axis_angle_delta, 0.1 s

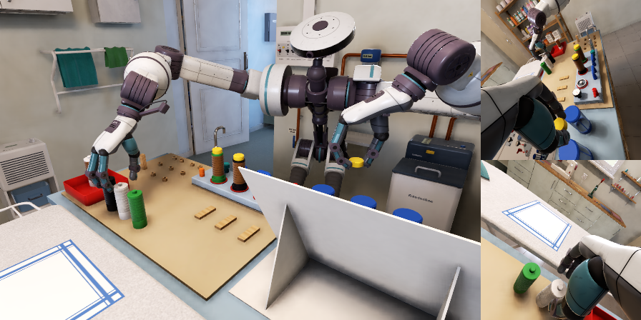R 902 -393 128, 0 0 -100, 97 -26 0, 54, tips 21 20 153, 30 95 155, 5 95 154. L 761 194 214, 0 0 -100, -21 98 0, 21, tips 21 -38 153, 29 -79 154, 6 -80 154. Base. Camera 1444 192 479, -85 -36 -38, -38 92 -2

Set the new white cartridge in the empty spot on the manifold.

right position: 0.1 -0.1 -2.0; rotation: 0.57 -0.82 -0.04 0.1; thumb: 0.0 0.0 0.0; index: 0.0 -0.1 0.0; middle: 0.0 0.0 0.0
left position: 0.0 0.0 0.0; gripper: 0.7; thumb: 0.3 -2.2 -0.7; index: -0.1 1.7 -0.6; middle: 0.1 0.7 -0.3
base: 0.0 0.0 0.0
